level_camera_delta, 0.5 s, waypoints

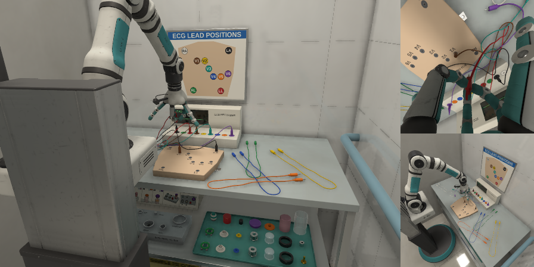R -120 385 1213, -2 99 15, 24 -14 96, 15, tips 0 -10 130, 111 -36 130, 7 13 132, -13 18 142, -106 -34 136. Base. Camera 570, -1 35 94, 100 3 0

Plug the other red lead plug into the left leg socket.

R594517318487499506485t500506494i500500500m496490492r500500500l496499497 B500500500
